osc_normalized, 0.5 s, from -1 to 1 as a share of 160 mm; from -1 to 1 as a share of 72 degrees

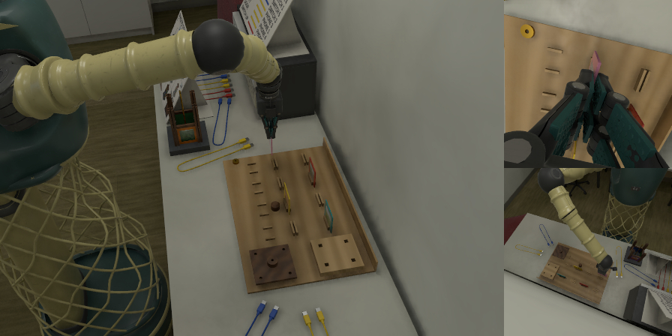R 750 -89 985, 1 0 -100, 98 -19 1, 2. Base. Camera 367 -1327 2068, 18 70 -70, 96 -29 -5

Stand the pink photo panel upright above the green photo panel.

[-0.355, 0.393, 0.370, 0.002, -0.001, -0.258, 1.00, 0.000, 0.000, 0.000]
